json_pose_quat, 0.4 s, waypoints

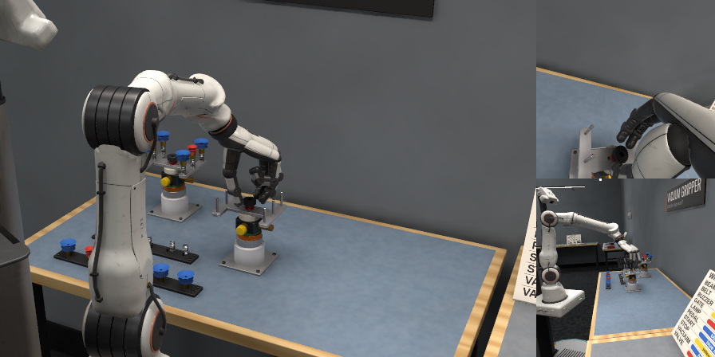R 546 262 173, -2 -1 -100, 99 -17 -2, 34, tips 21 38 177, 33 94 178, 9 94 178, -14 57 94, -30 55 85. Camera -455 -955 917, 60 69 -41, 76 -65 1
{"arm": {"position": [0.546, 0.262, 0.173], "rotation": [0.002, -0.764, -0.645, 0.010], "gripper": 0.034, "thumb": [0.021, 0.038, 0.177], "index": [0.033, 0.094, 0.178], "middle": [0.009, 0.094, 0.178], "ring": [-0.014, 0.057, 0.094], "little": [-0.030, 0.055, 0.085]}}

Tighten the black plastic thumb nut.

{"arm": {"position": [0.547, 0.261, 0.174], "rotation": [0.003, -0.600, -0.800, 0.001], "gripper": 0.035, "thumb": [0.021, 0.039, 0.177], "middle": [0.008, 0.094, 0.178]}}
